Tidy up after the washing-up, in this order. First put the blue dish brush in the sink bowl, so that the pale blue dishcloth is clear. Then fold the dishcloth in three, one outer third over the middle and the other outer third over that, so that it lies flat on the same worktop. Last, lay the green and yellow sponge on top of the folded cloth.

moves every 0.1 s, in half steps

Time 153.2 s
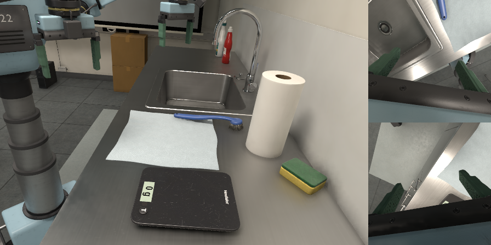C529 R433556396500600500574500568110e369520364 L494551469499600500427500432110e462498536

hold
hold
L502500504500498500500
L505502511501496498500
L508504517501492496500
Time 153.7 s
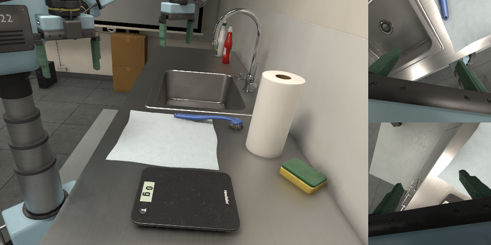C529 R433556396500600500574500568110e369520364 L495551471500600501428501430110e461498537

L509506523501490496500e492508519
L512508528501486496500e491508520
L513510531499484494500e490514525
L512514535499482494500e491520528
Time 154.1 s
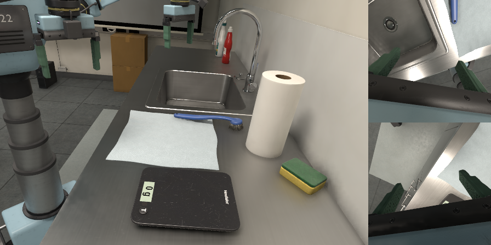C529 R433556396500600500574500568110e369520364 L498553477504600500436503423110e460501542

L511518537500482493500e491524528
L512522535500480493500e491526528
L512526532499480494500e492530526
L510528528497480493500e493534524
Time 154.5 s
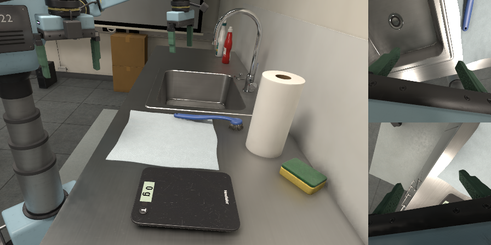C529 R433556396500600500574500568110e369520364 L500558485509600501449505414110e458507548

L509532523497480493500e497544522
L505534513497480493500e500546517
L505536503497482493500e502544511
L505536493497484491500e505546506
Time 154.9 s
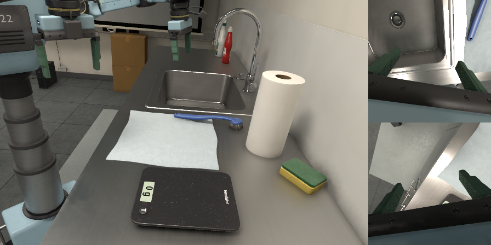C529 R433556396500600500574500568110e369520364 L502565487514599500461505408110e457516552

L501534484497486491500e509548501
L501530474494490491500e513546495
L499528466494492491500e515544489
L501520457493492488500
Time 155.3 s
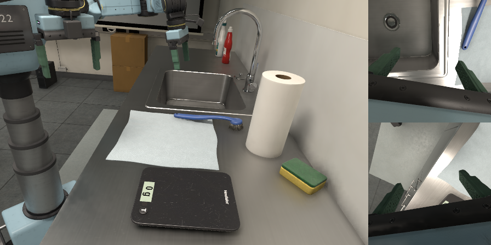C529 R433556396500600500574500568110e369520364 L502571482521598497469504405110e460527551

L498516450495494487500
L497508447493496485500e524532473
Re499498502 L497502444493498485500e520514470
L498494443494500484500e522508471
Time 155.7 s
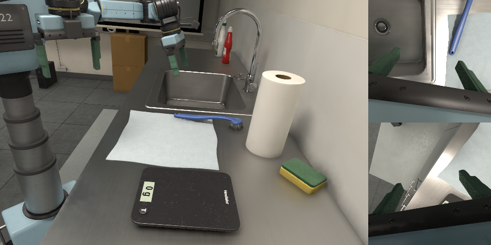C529 R433556396500600500574500568110e369520364 L501574471531595494473502404110e464533545

L497488440494500481500e524508465
L497486444492500483500e521502469
L495486451494502484500e518498474
L494482455494502484500e516496472
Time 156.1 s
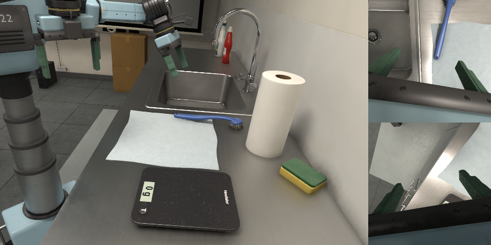C529 R433556396500600500574500568110e369520364 L500570457545589489473501404110e469534538

L495482461495502487500e514492476
L497482466495502487500e511492476
L498482472495502489500e510492482
L497486476496502492500e507494486
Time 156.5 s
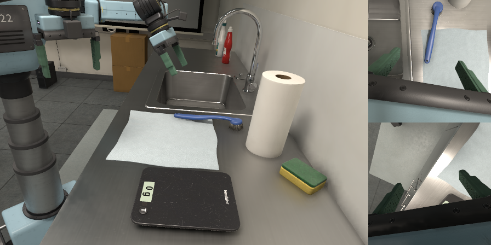C529 R433556396500600500574500568110e369520364 L500566450552584485472500404110e471532533

L498490482497500493500e507496490
L498494489499500494500
L499496494
hold
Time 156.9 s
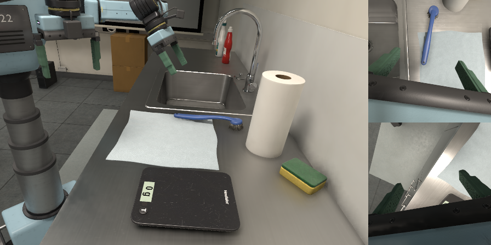C529 R433556396500600500574500568110e369520364 L499565448555582484472500404110e472532531

hold
hold
R500506500 L500506500
R500518500e500518500 L500518500e499516502
R500532500e500534500 L500532500e499534502
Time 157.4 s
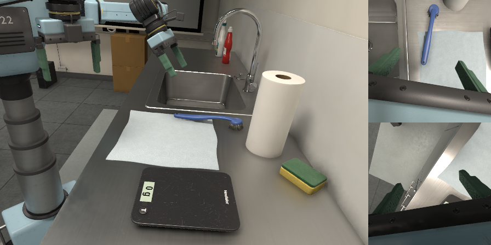C529 R433558396500600500574500568110e369522364 L499567448555582484472500404110e472533531

R500544500e500542500 L500544500e498540503
R500550500e498546499 L500550500e498542503
R500550500e500546500 L500548500e499546502
R500546500e500546500 L500546500e499546502
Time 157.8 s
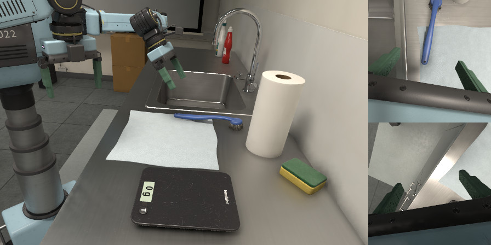C529 R433569396500600500574500568110e369532363 L499578448555582484472500404110e472543531

R500544500e500544500 L500544500e499544502
R500544500e500544500 L500544500e499544502
R500542500e500542500 L500542500e499544502
R500538500e500540500 L500540500e499542502
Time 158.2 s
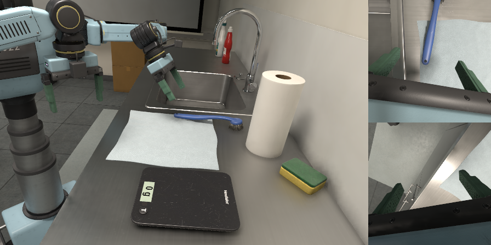C529 R433580396500600500574500568110e369542363 L499588448555582484472500404110e472552531

R500536500e500538500 L500538500e499538502
R500536500e500536500 L500536500e500536500
R500530500e501532503 L500528500e500534500
R500516500e499518502 L500514500e500524500
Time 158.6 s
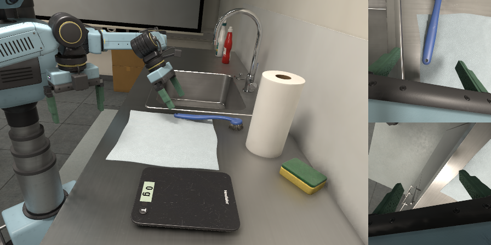C529 R433587396500600500574500568110e369550363 L499595448555582484472500404110e472561531

Re503508502
R500498500
hold
hold
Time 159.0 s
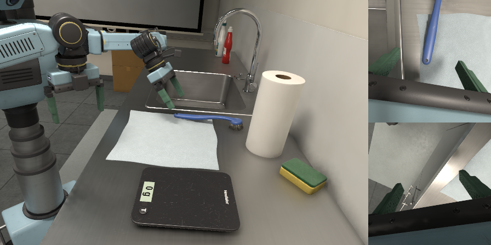C529 R433586396500600500574500568110e369550364 L499595448555582484472500404110e472561531

L519520496498500499467
L538538490498500499460
L543544491500500500460
L540542491500500500461
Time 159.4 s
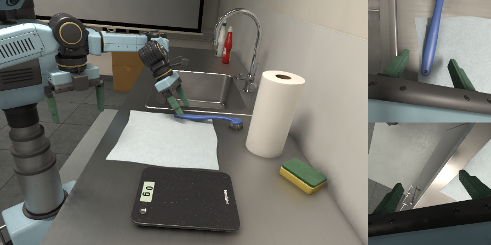C529 R433586396500600500574500568110e369551364 L507603446555582484472500404070e473563530

L532536493
L522532493
L512518496
hold
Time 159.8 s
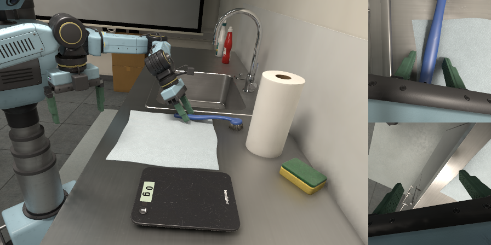C529 R433586396500600500574500568110e369551364 L511608445555582484472500404053e473565528

hold
L500500500
L500500500500498500460
L500500500500498500460
L500500500500500500460
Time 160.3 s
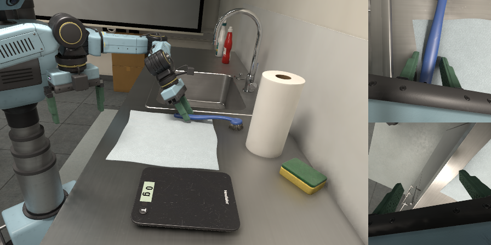C529 R433586396500600500574500568110e369551364 L511608445555582484473500404034e473565528

L500500500500500500466
hold
hold
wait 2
L493472500
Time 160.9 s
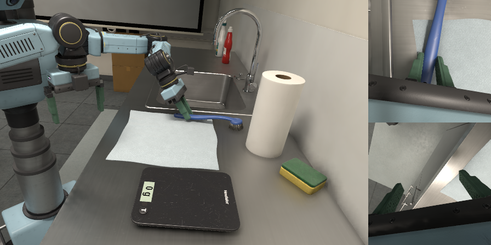C529 R433586396500600500574500568110e369551364 L511608445555582484473500404024e473565528

L482444495
L469436474496500502500
L461446447492500502500
L460464420489498502500
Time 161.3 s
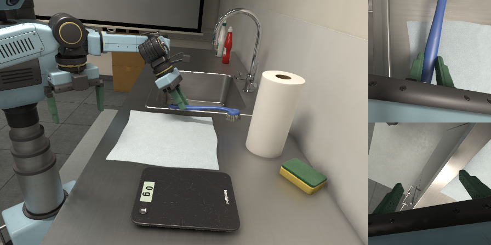C529 R433586396500600500574500568110e369551364 L505596439554582482473497404024e475563523

L463480402485496504500
L477490392482496505500
L489494388479496505500e510500410
L502494387479496505500
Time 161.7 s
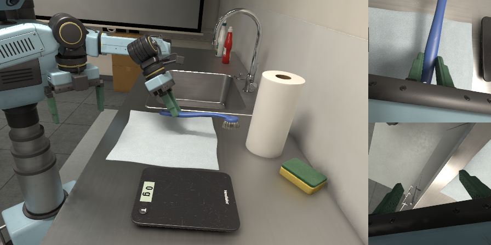C529 R433587396500600500574500568110e369551364 L499593416551582473476484404024e479564504

L514494391479494505500
L537498399478494504500
L563502415476494503500
L587504441476492503500
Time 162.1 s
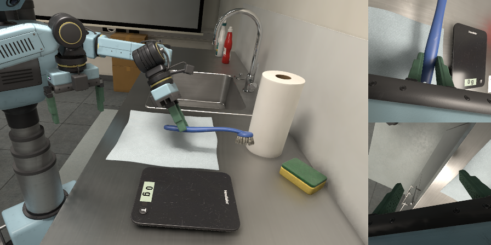C529 R433586396500600500574500568110e369551364 L506593394549579463482468407024e478566488

L602504461479492503500e495504475
L603506476482492502500
L597504486486494500500
L591506494493496500500
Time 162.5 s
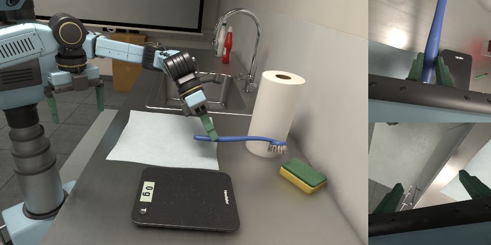C529 R433586396500600500574500568110e369551364 L527594387549575456488455411024e476567481

L584506497498496499500
L575506500
L563504504499498497500
L538502504
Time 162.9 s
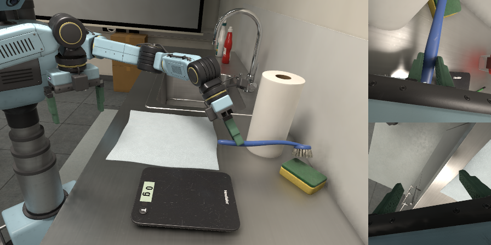C529 R433586396500600500574500568110e369551364 L543596386549575456490455411024e474565471

L515500503
hold
hold
hold
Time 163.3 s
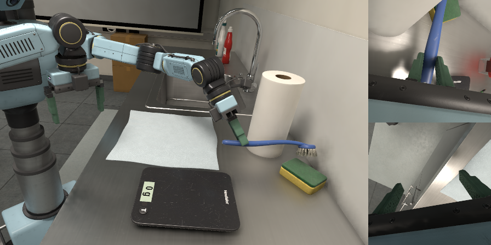C529 R433586396500600500574500568110e369551364 L545596387550575456490454412024e473565470

hold
L507502497
L512504493
L510506492
